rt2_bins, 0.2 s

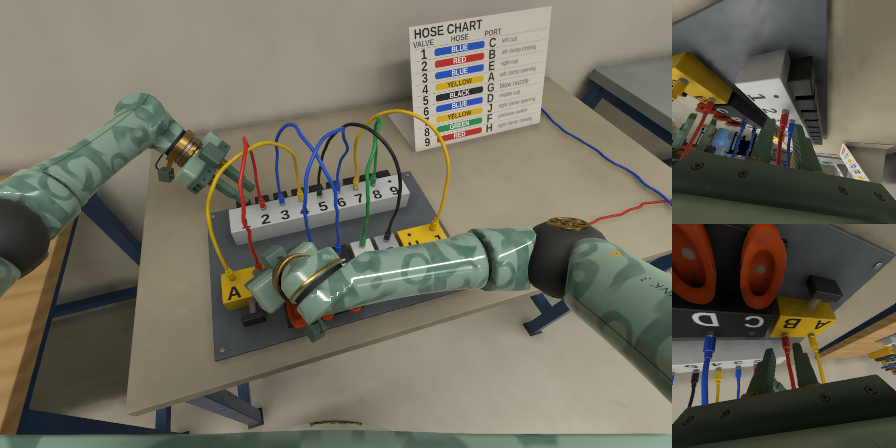R 384 122 90, 49 50 -71, -71 71 1, 25. L 555 187 104, -14 -68 -72, 98 -22 1, 25. Base. Head 0 53. Camera 117 0 581, 60 0 -80, 0 -100 0

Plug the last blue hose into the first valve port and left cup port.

0 120 114 158 122 136 118 198 130 145 152 140 120 123 198 128 128 128 128 128
